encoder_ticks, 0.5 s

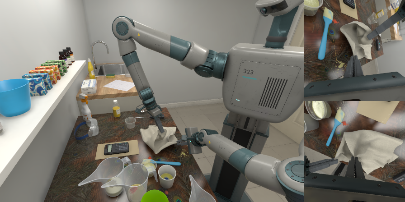R joints -43 127 -37 138 70 -2 82, 191 -420 901, -15 33 -93, -55 -81 -20, 3. L joints 71 -10 -120 110 45 -29 100, 196 -296 868, -34 -64 -69, -52 -49 70, 3. Torso joints 796. Camera 862 -37 1508, -73 -50 -46, -56 83 0
1557,3489,1631,3613,2849,2028,2978,3,2856,1930,683,3298,2559,1718,3184,3,796

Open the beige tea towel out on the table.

1676,3594,1354,3639,2652,2221,2774,5,3041,1860,711,3353,2588,1701,3090,5,796
